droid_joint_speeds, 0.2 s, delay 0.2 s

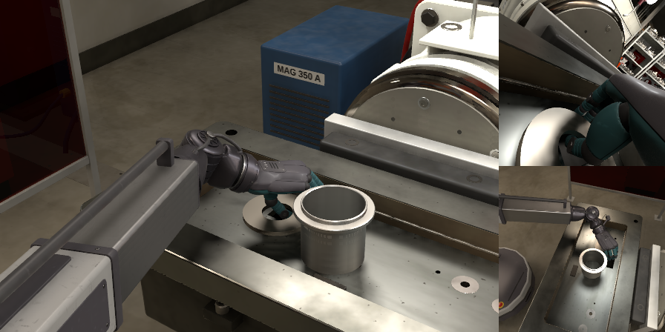R joints -22 81 264 -60 -61 83, 881 170 4, 30 -24 -92, 71 -59 38, 27, tips 15 23 122, 21 66 123, 4 65 123, -13 60 120, -27 62 108. Torso joints 558. Camera 14 -394 704, 68 53 -51, 60 -80 -4

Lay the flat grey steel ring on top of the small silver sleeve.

[0.00, 0.00, 0.000, 0.00, 0.00, 0.00, 0.74, 0.000, 0.000, 0.000, 0.001, 0.011, -0.001, 0.000, 0.000, 0.000, 0.000, 0.000, 0.000, 0.000, -0.020, -0.005, 0.000]
